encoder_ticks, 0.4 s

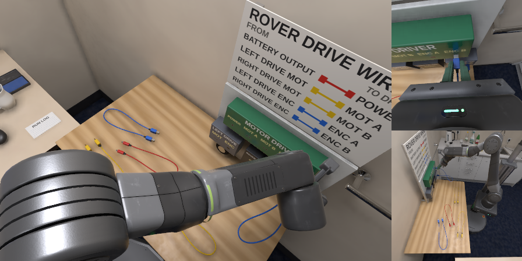R joints 98 38 69 28 40 -44, -21 -671 254, 22 -61 -76, -94 -35 0, 15. Torso joints 452. Camera -67 -296 843, 45 -30 -84, -47 -88 6
3159,2476,2828,2364,2508,1550,15,452

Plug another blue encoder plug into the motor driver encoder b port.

3152,2491,2808,2357,2508,1563,0,452
